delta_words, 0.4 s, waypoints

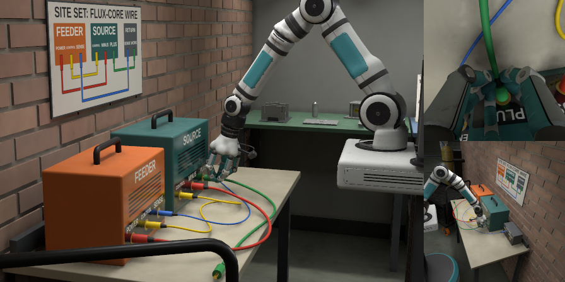R 22 505 1919, -24 97 8, -96 -23 -13, 16, tips 0 -11 145, 17 2 146, 16 15 144, -13 5 144, -4 -3 141. Base. Camera 1359, 0 20 98, 100 -1 0

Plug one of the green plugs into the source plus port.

R left 11 up 3 away 4 tipleft 1 open 1t500526480i460506466m477474474r527476469l525510476 B500500500
